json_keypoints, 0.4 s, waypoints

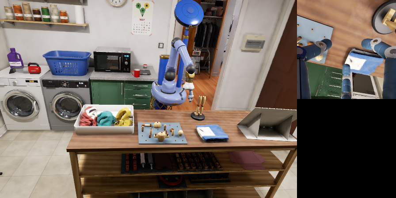R 434 59 218, 10 1 -99, 25 97 3, 63, tips 0 -39 146, 34 20 146, -34 20 146. Base. Camera 1718 -512 860, -88 17 -44, 15 99 7
{"arm": {"points": [422.2, 58.4, 337.1, 424.1, 19.4, 216.3, 444.4, 99.5, 219.1], "thumb": [0.0, -39.0, 146.1], "index": [34.0, 20.0, 146.3], "middle": [-34.4, 19.5, 146.4]}, "base": [0.0, 0.0, 0.000]}

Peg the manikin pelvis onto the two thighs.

{"arm": {"points": [468.0, -81.7, 275.5, 468.8, -124.2, 155.9, 498.7, -47.0, 157.3], "thumb": [0.0, -39.1, 146.1], "index": [34.0, 20.1, 146.2], "middle": [-34.6, 19.5, 146.3]}, "base": [0.2, 0.0, 0.000]}
